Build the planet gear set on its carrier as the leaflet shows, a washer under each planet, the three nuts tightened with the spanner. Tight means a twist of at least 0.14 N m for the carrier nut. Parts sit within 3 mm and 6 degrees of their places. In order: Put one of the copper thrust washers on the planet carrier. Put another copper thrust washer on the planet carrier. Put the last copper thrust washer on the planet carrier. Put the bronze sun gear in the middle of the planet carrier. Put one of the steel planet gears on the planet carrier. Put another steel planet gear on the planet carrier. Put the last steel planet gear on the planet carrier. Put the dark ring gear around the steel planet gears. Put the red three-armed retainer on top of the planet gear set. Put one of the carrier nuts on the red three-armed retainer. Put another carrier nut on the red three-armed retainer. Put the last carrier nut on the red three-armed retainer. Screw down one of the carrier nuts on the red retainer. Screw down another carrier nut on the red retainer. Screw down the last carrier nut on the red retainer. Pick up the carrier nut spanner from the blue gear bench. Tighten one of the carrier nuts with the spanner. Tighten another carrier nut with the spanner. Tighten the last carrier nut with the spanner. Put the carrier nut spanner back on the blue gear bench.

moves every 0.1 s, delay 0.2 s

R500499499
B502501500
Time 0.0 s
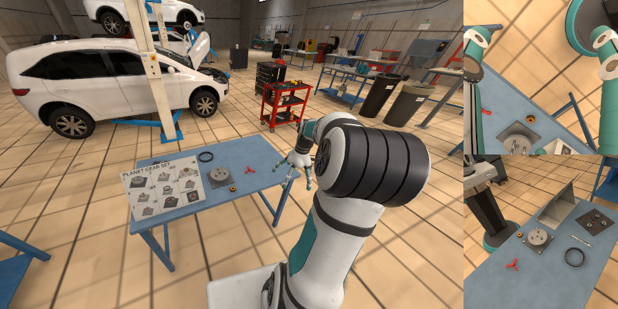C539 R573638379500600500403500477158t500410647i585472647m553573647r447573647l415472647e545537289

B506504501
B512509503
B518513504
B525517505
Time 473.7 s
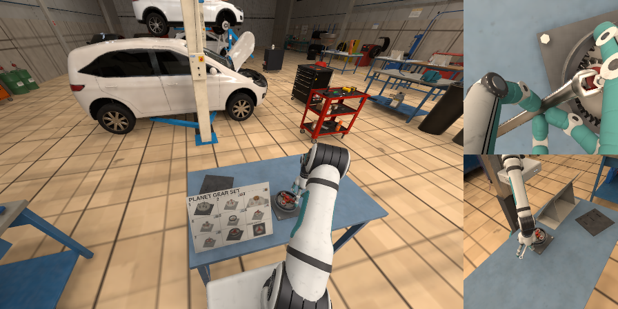C539 R607702396505598480446519582010t500487633i589471645m507511633r492510633l411471645e570577335

R497498498500501500500
R495498498
R494499497
R494499496500502500500
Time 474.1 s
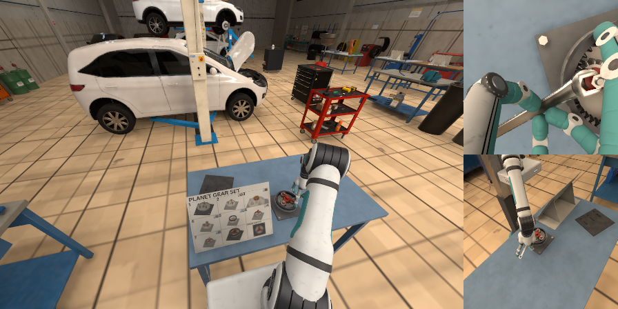C539 R606702396505598480447519583010t500487633i589471645m507511633r492510633l411471645e570577335

R498498494500509500500
R501498492500514500500
R501498493500510500500
hold
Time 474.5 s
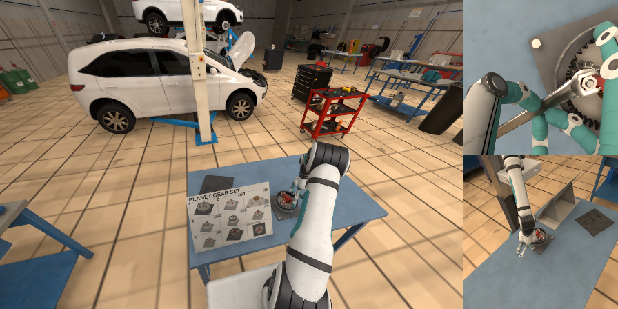C539 R605702395504598480453519586011t500487633i589471645m507511633r491511633l411471645e569576335

hold
R498499499
R498499498500502500500
R500499495500508500500
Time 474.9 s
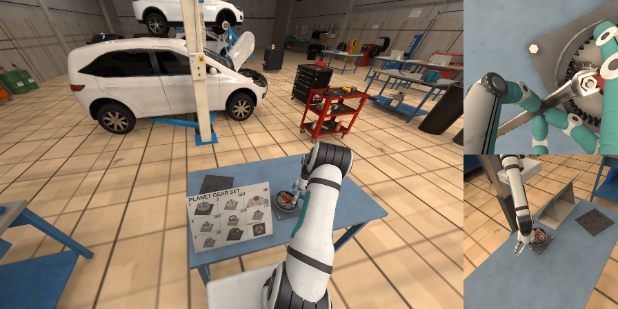C539 R605702393502598480460519590011t500487633i589471645m507511633r491510633l411471645e570576334

R501498491500515500500
R501498489500518500500
R501499490500517500500
R500499494500511500500
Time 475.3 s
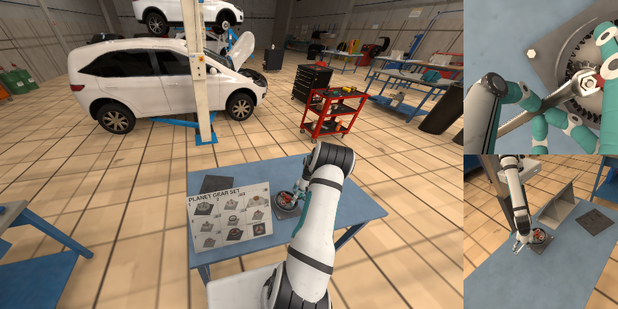C539 R606702391499598480474519595011t500487633i589471645m507511633r491511633l411471645e571576333

hold
Rm503495499r500496499
hold
R499499498501501500500
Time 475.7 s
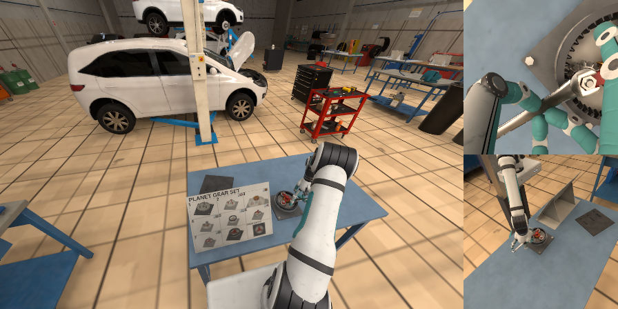C539 R606702390496598480487519597011t500487633i589471645m507511633r491511633l411471645e572575332

R499499495501507500500
R499499492500513500500
R499499491500515500500
R499499492500514500500
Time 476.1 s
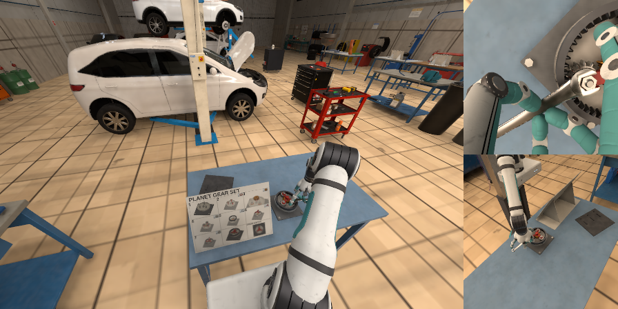C539 R606702389495598481494519598011t500487633i589471645m507511633r491511633l411471645e572574332

R498499492500514500500
R498499492500512500500
R498499495500507500500
hold
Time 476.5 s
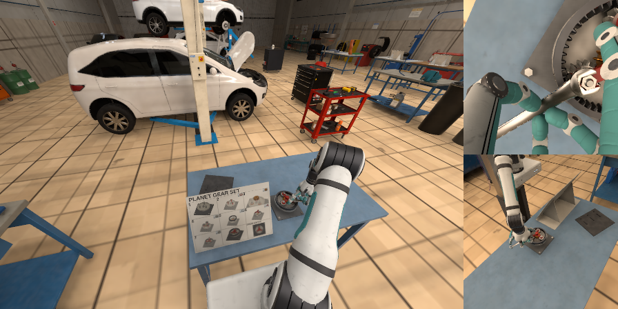C539 R606702386491598483515519597011t500487633i589471645m507511633r491511633l411471645e573573330

hold
R499499500500497500500
R499499501500495500500
R500499500500496500500
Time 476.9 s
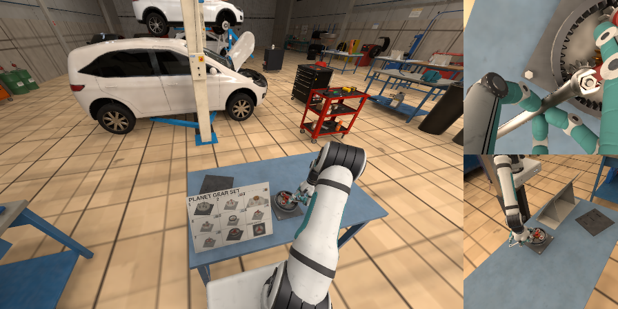C539 R606702385490598483519519596011t500487633i589471645m507511633r491511633l411471645e574572329

R502499498
R503499498
R503499498
hold
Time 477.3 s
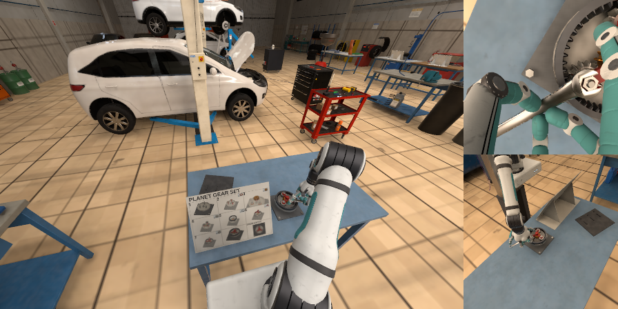C539 R606702386491598482514519597011t500487633i589471645m508511633r492511633l411471645e574573330

hold
hold
R503499497
R506499496
R507499496
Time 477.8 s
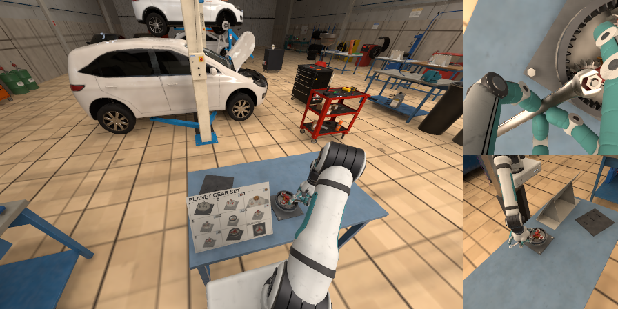C539 R607702385491598482514519597011t500487633i589471645m508511633r492511633l411471645e575573330

R505499496
R503499497
hold
hold
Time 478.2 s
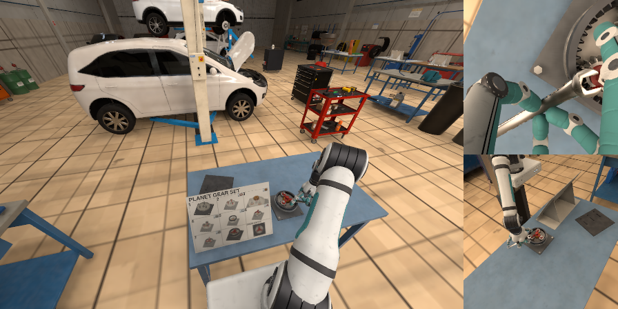C539 R609702384491598482514519597011t500487633i589471645m508511633r492511633l411471645e575573329

hold
R500497505500492500500
R501496510500484500500
R500497513500481500500
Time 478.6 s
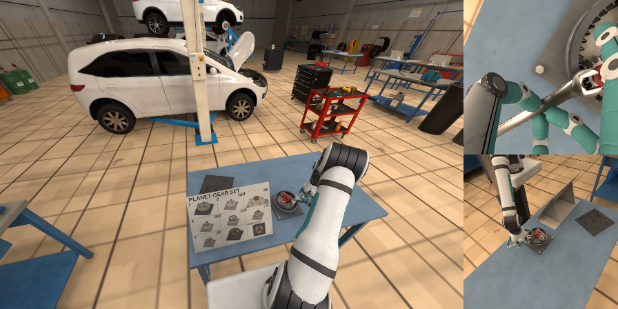C539 R610702385492598482509519598011t500487633i589471645m508511633r492511633l411471645e575574330

R499497513500480500500
R498497512500480499500
R497498511500481499500
R496498511500481500500
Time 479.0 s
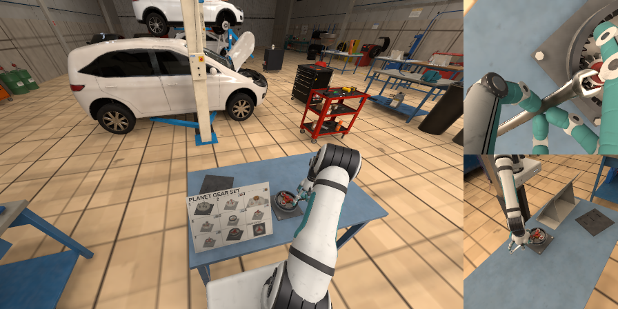C539 R610701390497598480484519597011t500487633i589471645m508511633r492511633l411471645e574576332

R495498511500481500500
R495498510501480500500
R494499510501480500500
R493499509500481500500
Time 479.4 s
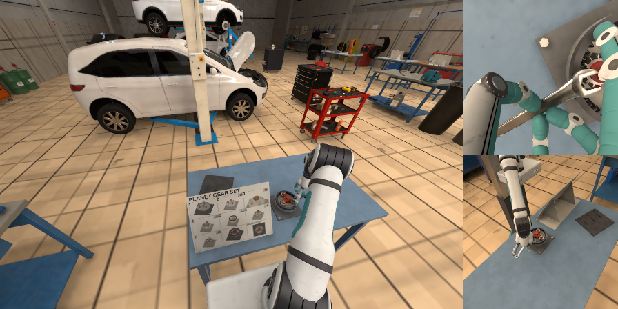C539 R609701395503598480456519588011t500487633i589471645m508511634r492511633l411471645e572578334

R492499508500481500500
R491499508500481500500
R490499507500481499500
R489500507501481500500
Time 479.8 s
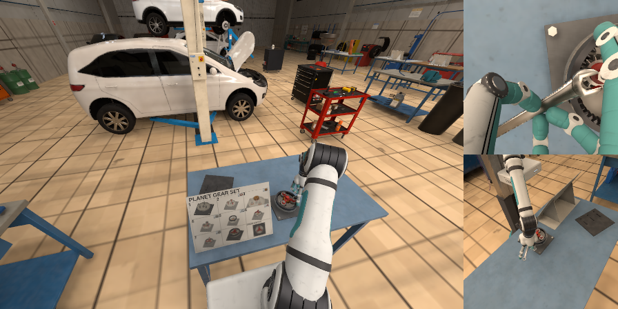C539 R606701400508598482432519571011t500487633i589471645m508511634r492511633l411471645e569578336

R489500507501481500500
R492501505500486500500
R495501503500491500500
R497501501500495500500
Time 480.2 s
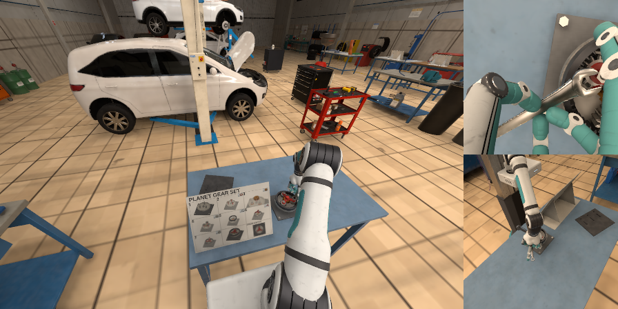C539 R602702404513598485414519547011t500487633i589471645m508511634r492511634l411471645e565578337

hold
hold
hold
R500498498500499500500
R499498497500497500500
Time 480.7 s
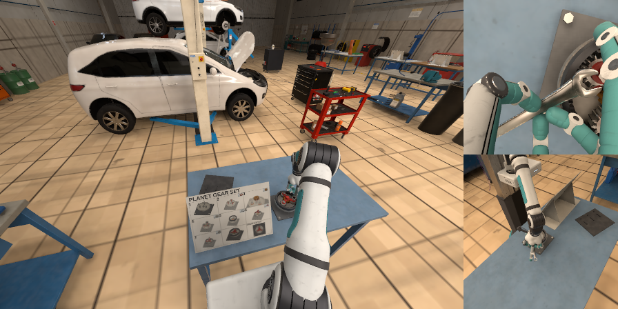C539 R601702404514598486412519543011t500487633i589471645m508511634r492511634l411471645e564578338

hold
R499499497
R500499496500501500500
R501498495500503500500
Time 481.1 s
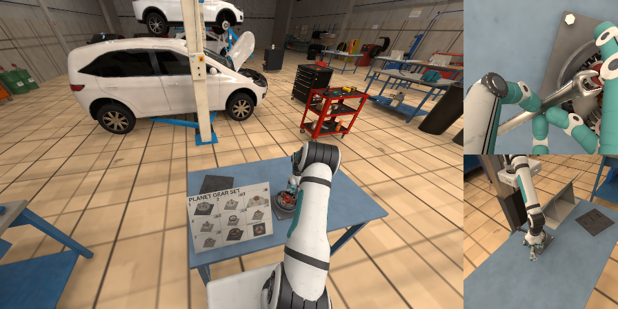C539 R601702404514598486411519541011t500487633i589471645m508511634r492511634l411471645e564577337

R502499494500506500500
R502499494500508500500
R502499493500509500500
R502499493500509500500
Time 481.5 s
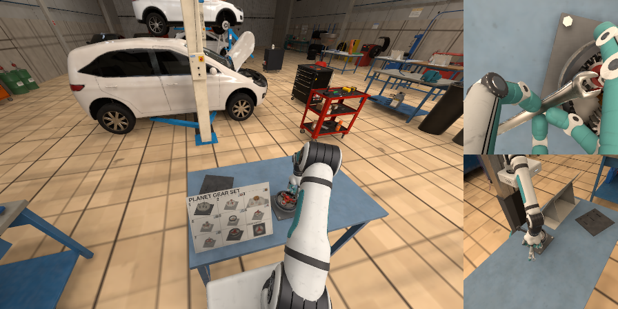C539 R602702403514598485414519547011t500487633i589471645m507512634r491511634l411471645e565577337

R502499494500509500500t500501501m495496496r505497496
R502499496500508500500t500499503
R501500497500505500500t500496506i524493484m496500501r503500501l476492484
Rt500500504m497499501r503499502
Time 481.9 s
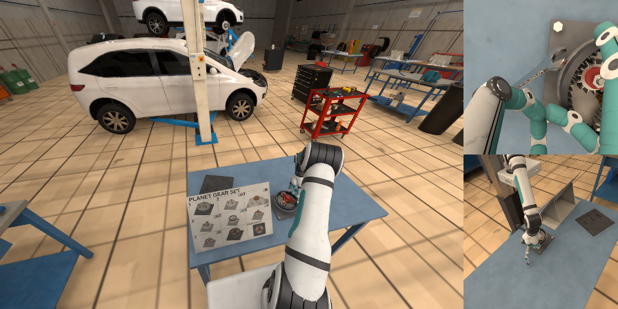C539 R603702401511598484421519558001t500494628i589471645m508506631r493507631l411471645e566577337

Rt500502503m496498502r503498501
R499499499t500504501m495496502r504496502
Rt500501499m497498498r503499498l499499499
Rt500504496i497501502m495496495r505496495l502500502
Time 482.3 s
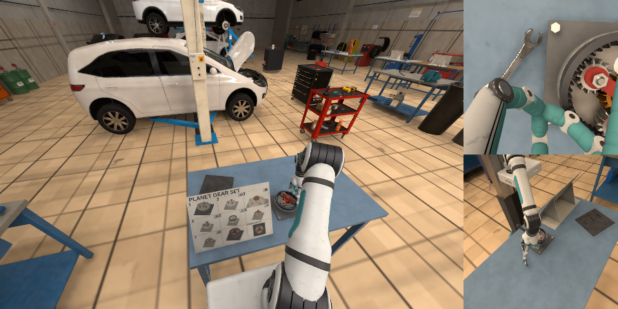C539 R603702400511598483422519560000t500494633i612464630m506506635r494506635l388464630e566577337

Rt500507494i494502505m493494493r506494493l505502505
R501498498501499501500t500506497i494502505m494495496r505495496l507502506
R505495496503496502500t500506496i494502505m493494495r506495495l507502506
R510495494505490505500m494495495r506495495
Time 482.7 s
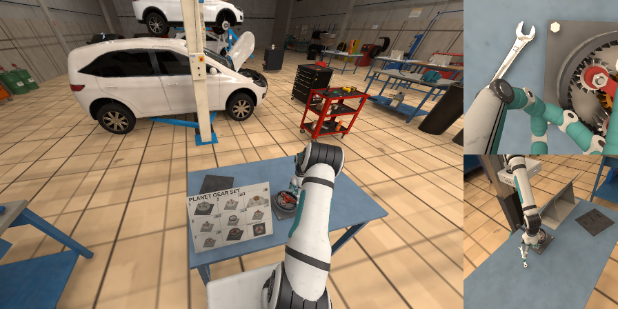C539 R603702401511598483422519560000t500494632i608465633m506505634r494505633l391464632e566577337

R515501493509483510500t500501497i501499499m496499496r503499497l499500499
R519509491511480512500t500500499i506498495m498500497r502500498l495499496
R523515489509484509500t500495500i508497493m501505498r499504499
R523520489506490506500t500498500m499502498r501502499
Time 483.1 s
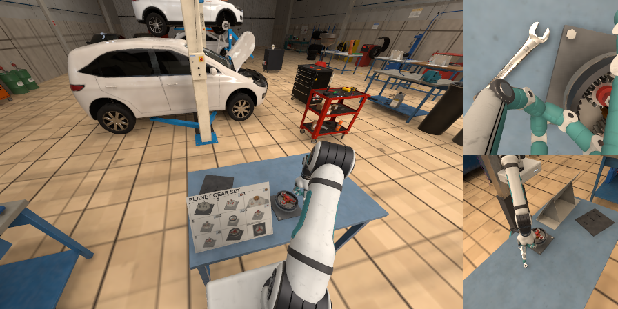C539 R608703399502600494411504545000t500494632i605466635m506505634r494505634l395466636e570574333

R521523491503495503500t500495500m500504499r500504499l496499496
R516522492t500493500m502505500r498505500l496499496
R509516495t500490500m504508500r496507500
R504509497m504506500r496506500l498499498
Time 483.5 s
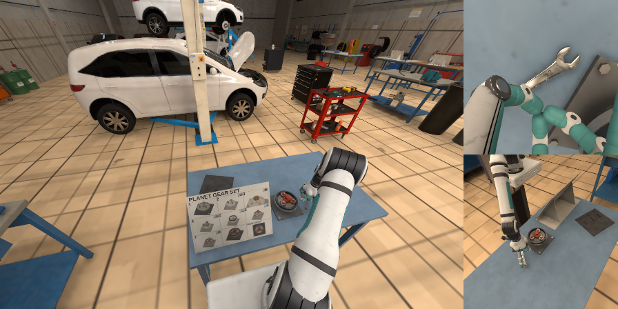C539 R618713395494600502406494533009t500488632i612463629m507510633r493510633l391465633e580581331

hold
hold
R499499499l496499496
hold
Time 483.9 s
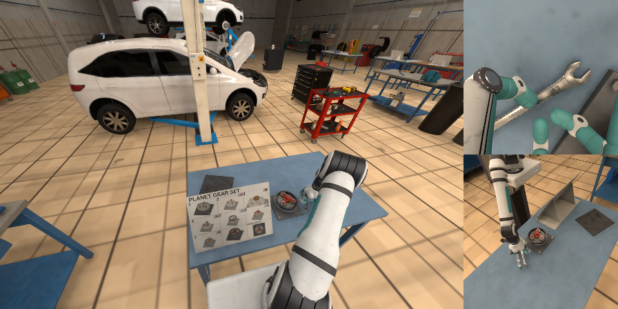C539 R619716394495600502406494533022t500480632i612463629m511515633r489515633l391465633e582583332

R499500499
R499502499
R499505499500499500500
R500506500
R500506500499500500500
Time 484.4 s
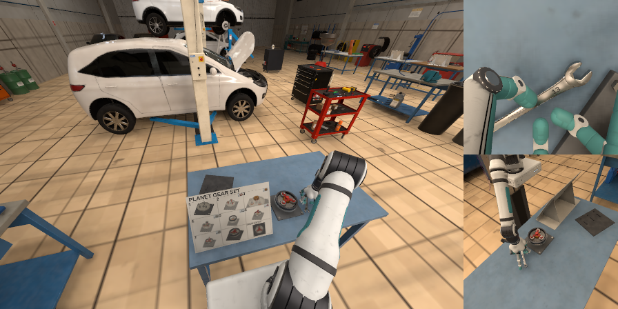C539 R619717394495600501406494533023t500480632i612463629m511516633r489516633l391465633e582583332

R499506499499500500500
R499506499
R500504499500499500500
R500504499l495498495
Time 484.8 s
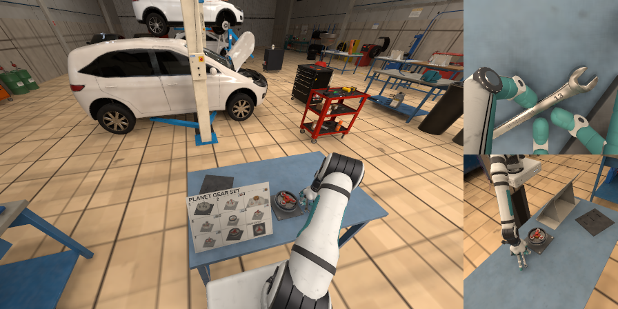C539 R619721394494600500405495532023t500480632i612463629m511516633r489516633l391465633e582586333

Rl495498495
Rl495498495
Rl496498495
Rt500501502m498498500r501498500l499499499
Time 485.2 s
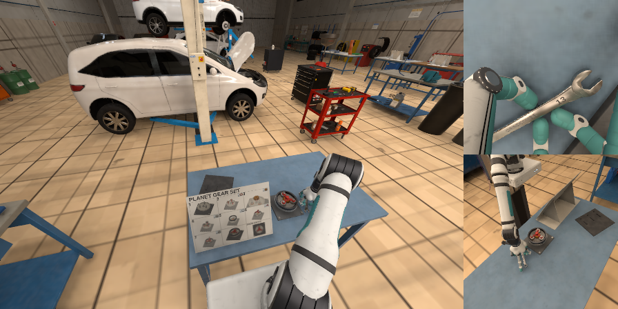C539 R620721395495600501405495531022t500481631i612463629m511516633r489516633l388464630e583587334

Rt500503502m497496500r503496500
Rt500503501m497496500
Rt500503501m497496500r503496500
R498500498t500503501r503496500l501500500
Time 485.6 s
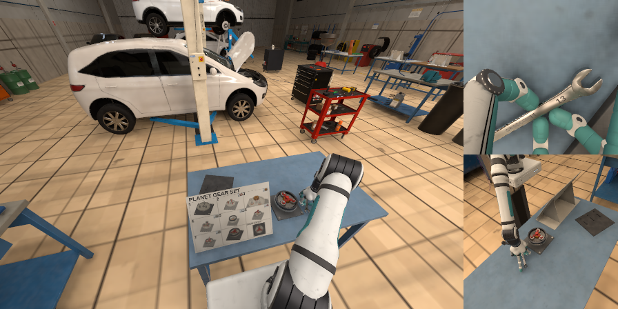C539 R620721395495600500405495531016t500484632i612463629m509513633r490513633l387463629e583587334

R498497498t500498501m501500500r501498500
R498494498t500501499i500500501m499498498r501499498l501501501
R499491499t500503497i497501503m498497497r501498497l503501503
R500490499t500503498i495502505
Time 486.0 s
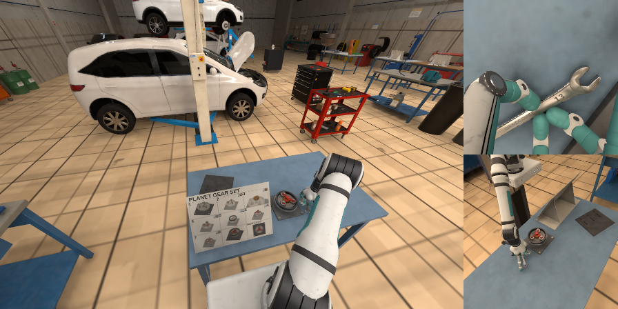C539 R619721394494600500405495531013t500484633i612463629m508512633r492511633l388463629e582587334

R500491499t500503498i494502505m498497498r501498498l506502505
R499493499t500504497i494502505r502497498l506502505
Ri494502505l506502505
Rt500505497i494502505m498497498l506502505
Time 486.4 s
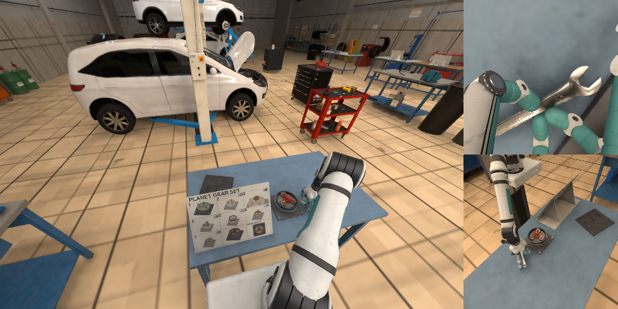C539 R619717395494600500405495531011t500485632i607465634m507510632r493510632l392465633e582585333

Ri494502504r502497498l506502504
Rt500506496i496501503l506502504
R499496499m498496498l506502504
R497488500i497501502l507502504
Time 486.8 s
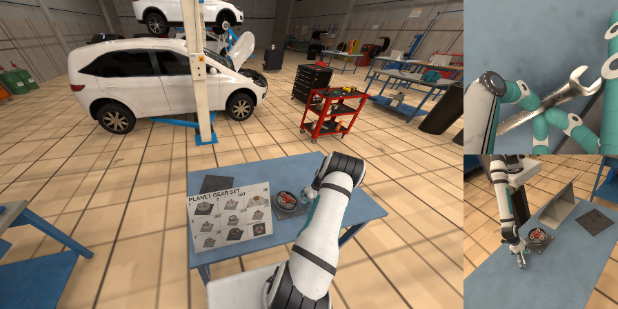C539 R619717395494600500405495531010t500486632i600468640m507510632r493510632l401468640e582584333

R495482501500502499500i499500500r502496497l505502503
R493483501499506498500
R492487502497510498500i499500501l503501501
R492488503496513497500t500506495i496502502r502497498
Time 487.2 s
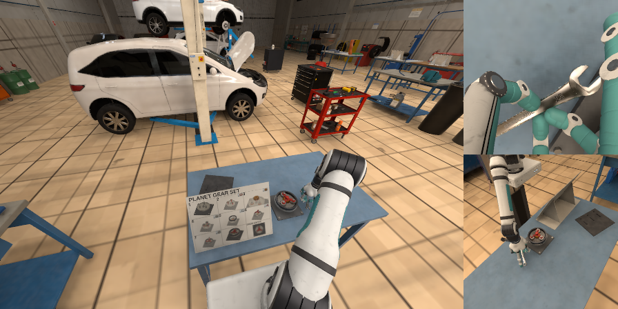C539 R618712395495600500406496534010t500485633i598468641m507510632r493509632l407469643e580581332

R491487503496515496500i497501502l503501501
R490486504496516496500i501500499
R489485504496516496500
R488486504496516496500
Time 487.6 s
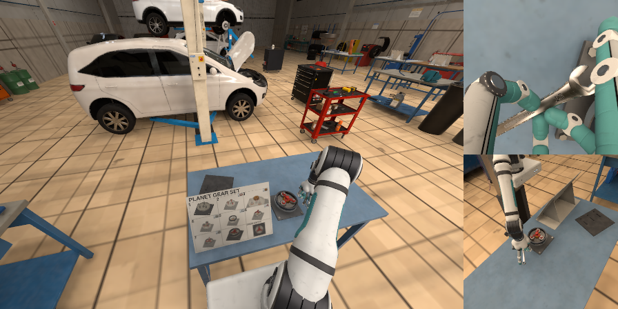C539 R614707397500600495415502552009t500485633i593470644m507510632r493509632l410471644e576578332

R488487504495516496500
R489488504495515496500
R490489504496514496500
R491489504497512497500
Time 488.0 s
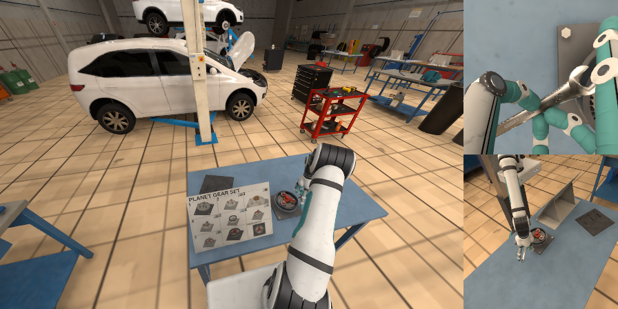C539 R610702399504599487431512571009t500485633i594469644m507510632r493509632l410471645e572577334

R491492503498508498500
R494502501m498497499
R497509500500501500500
R500509499
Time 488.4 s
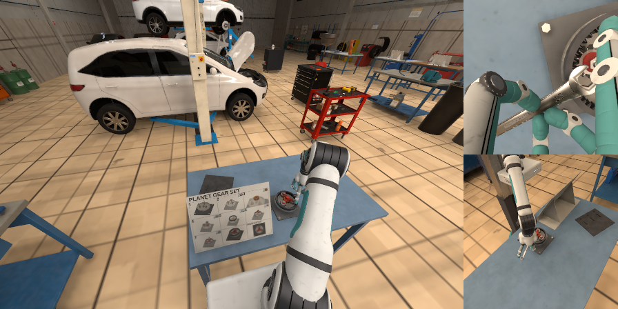C539 R606699401506598483443517580009t500485633i594469644m507510632r493509632l410471645e569577336

R500505499
hold
hold
R500499499499500499500t500507494m499497498
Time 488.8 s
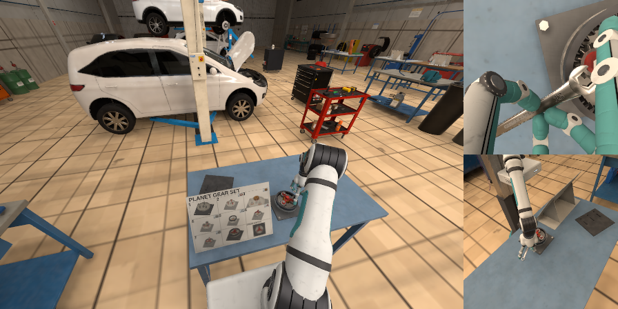C539 R606702401505598483443517581009t500485633i594469644m507510632r493509632l410471645e569579336

R500499499497500498500
R500499499496501498500
R500499498496501498500
hold
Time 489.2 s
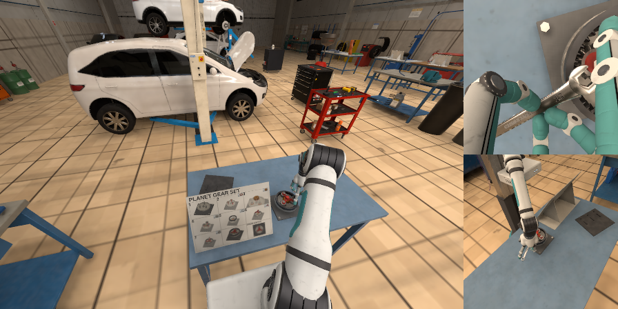C539 R606702400507598480444521580010t500486633i594469644m507510632r493510632l410471645e569580337

R499499499
hold
hold
R498499499500499500500
R496499498500498500500
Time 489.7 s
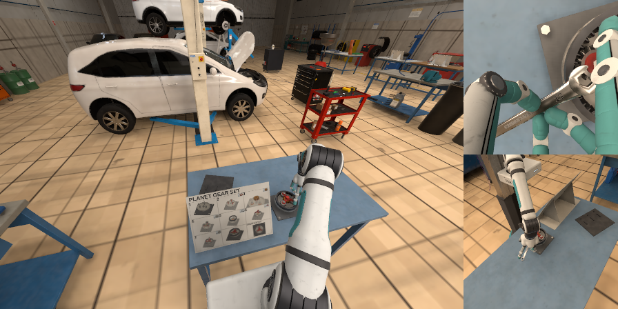C539 R606702400508597477445524580010t500486633i594469644m507510632r493510632l410471645e569582338

R496499498500498500500
R498498498
R500498497500501500500
R501498496500503500500
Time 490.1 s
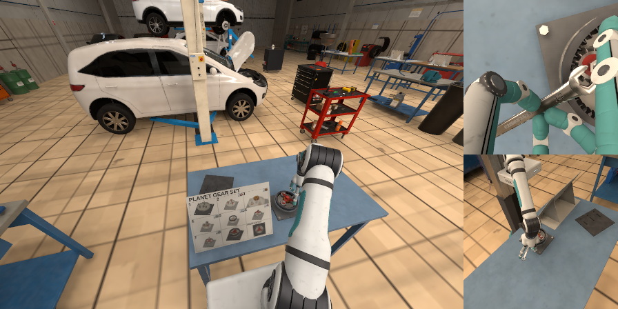C539 R605702400508597477443524578010t500486632i594469644m507510632r493510632l410471645e568581338

R502499495500506500500
R503499495500508500500
R503499494500509500500
R502499493500509500500
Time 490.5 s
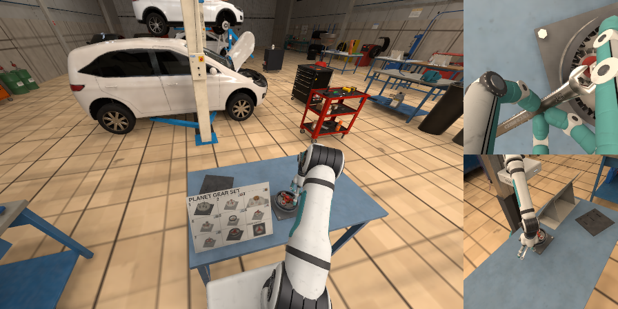C539 R606702399507597476448524582010t500486632i594469644m507510632r493510632l410471645e569581338

R501499493500509500500
R501499494500508500500
R500498496
R499498498
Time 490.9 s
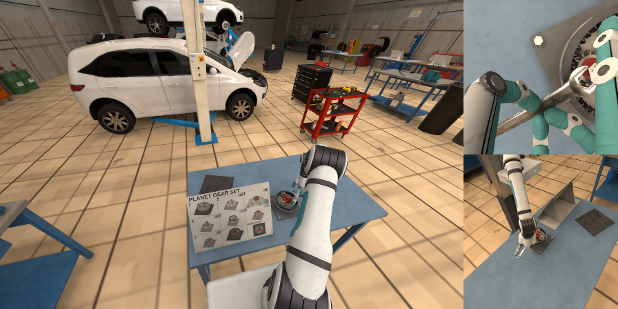C539 R607702396503597475460524588010t500486632i594469644m507510632r493510632l410471645e570581337

Rm500497500r501497498
hold
hold
R497499497501501500500
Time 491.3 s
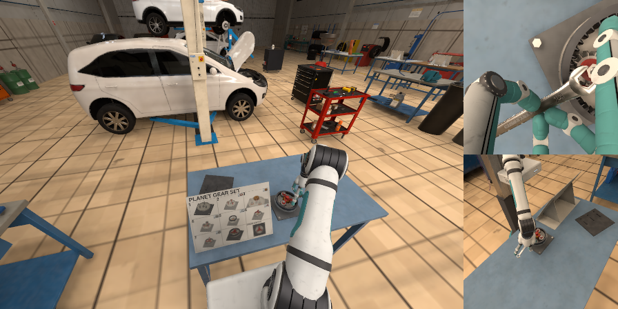C539 R607702396503597475461524589010t500486632i594469644m507510633r493510632l410471645e571581337

R495498495
R495498495
R495499496500501500500
R497499494499506500500
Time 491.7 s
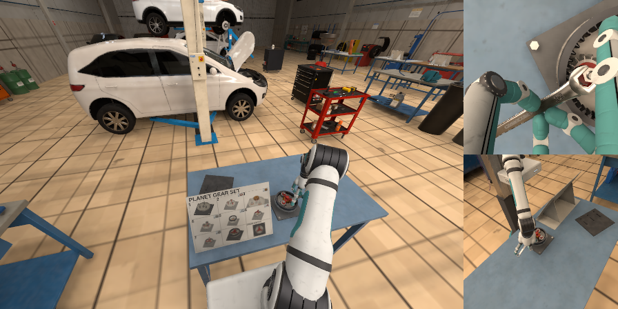C539 R606702395502597476462523590010t500486632i594469644m507510633r493510632l410471645e570579336

R499499492499511500500
R500499491500513500500t500507494m501496499r503496497
R500499491500512500500
R501499493500508500500t500499502i506498496m499497497r503497497l499500500
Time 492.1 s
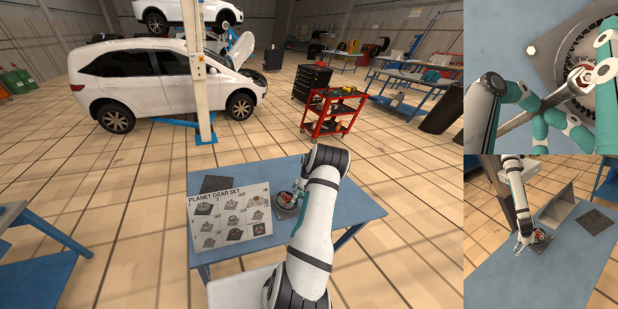C539 R605702393500597475472524593009t500488630i594469644m506511633r492510633l410471645e570579335

R500499495t500497504i508497494m499497498r503498498l495499498
Ri509497494l493498496
Rt500499501l493498496
Ri507498495l495498497
